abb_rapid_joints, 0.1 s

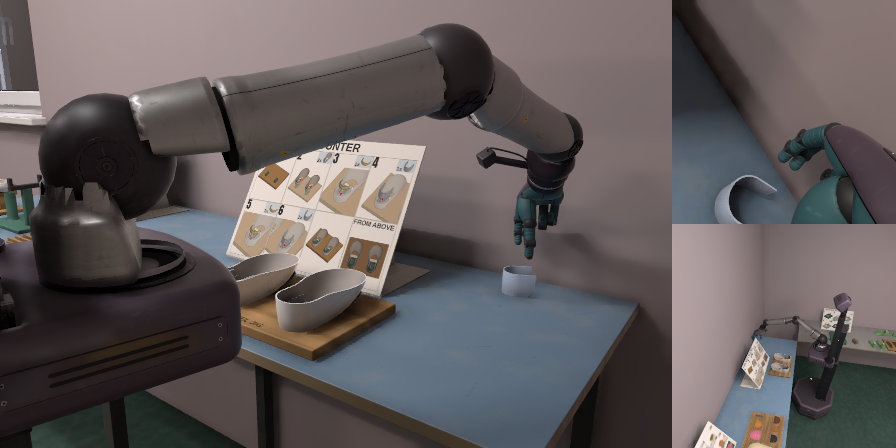R joints 20 77 48 41 -23 45 -43, 794 31 874, 0 0 -100, 76 65 0, 72, tips 15 3 125, 23 90 126, 7 90 125, -10 40 66, -22 39 60. Torso joints 680. Base. Camera -88 -525 1160, 60 76 -24, 79 -62 0
MoveAbsJ [19.6,77.1,47.7,40.7,-23.0,44.6,-43.3], vmax, fine, tool0;
g_MoveTo 71.9;
Set_thumb [14.6,3.4,124.6];
Set_index [23.4,90.2,125.7];
Set_middle [6.6,90.2,125.1];
Set_ring [-10.2,40.1,65.7];
Set_little [-21.6,39.1,59.6];
Set_torso [679.7];
Set_base [0.0,0.0,0.0];

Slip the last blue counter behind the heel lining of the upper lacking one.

MoveAbsJ [19.3,79.2,47.4,40.3,-23.1,43.0,-44.2], vmax, fine, tool0;
g_MoveTo 71.0;
Set_thumb [14.7,5.3,124.6];
Set_index [23.4,88.8,125.7];
Set_middle [6.6,88.3,125.1];
Set_ring [-10.3,40.0,65.7];
Set_little [-21.4,39.1,59.7];
